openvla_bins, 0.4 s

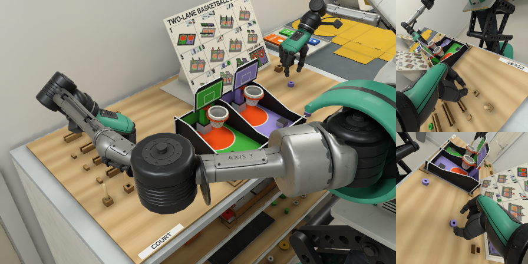R 332 -214 1296, 5 82 57, -83 35 -43, 25, tips 15 19 125, 15 75 126, 6 43 74, -10 40 66, -21 39 59. L -175 61 874, 3 82 57, -91 25 -32, 0, tips 15 -38 124, 16 -56 125, 7 -45 64, -10 -42 57, -22 -41 51. Base. Camera 707, 0 -78 -62

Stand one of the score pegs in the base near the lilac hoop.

128 128 128 128 128 128 65 128 128 128 128 128 128 128 128 128 128 128 128 128 128 128 132 126 127 128 128 128 0 128 128 128 128 128 128 128 128 128 128 128 128 128 128 128 128 128 128
